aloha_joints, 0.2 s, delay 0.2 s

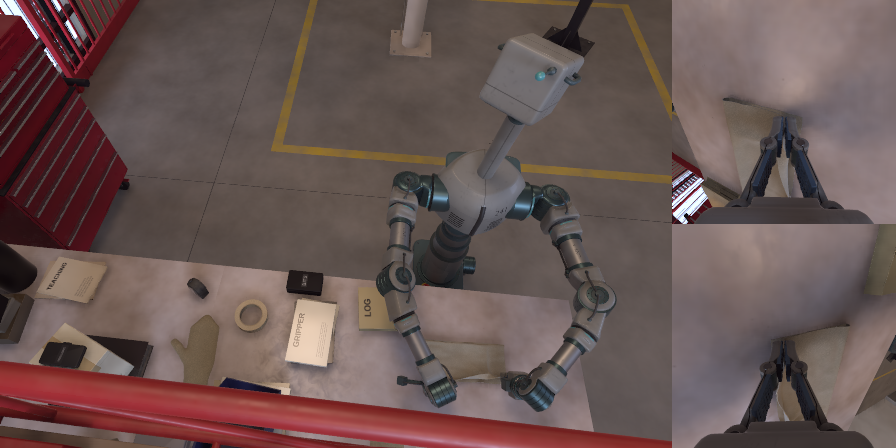R joints 103 8 -113 43 -60 98 -63, 595 -119 331, -40 -3 -92, -91 -7 40, 2. L joints 102 17 -106 57 -64 96 -48, 572 130 334, -39 -3 -92, 92 7 -39, 2. Torso joints 231. Base. Camera 940 -355 1727, -53 -7 -84, -12 99 -1
[1.778, 0.305, -1.851, 1.002, -1.113, 1.671, -0.838, 0.02, 1.791, 0.145, -1.980, 0.758, -1.045, 1.706, -1.096, 0.02, 0.231, 0.000, 0.000, 0.000]

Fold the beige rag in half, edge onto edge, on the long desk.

[1.774, 0.302, -1.852, 0.990, -1.112, 1.673, -0.841, 0.03, 1.783, 0.131, -1.982, 0.735, -1.050, 1.711, -1.114, 0.00, 0.231, 0.000, 0.000, 0.000]
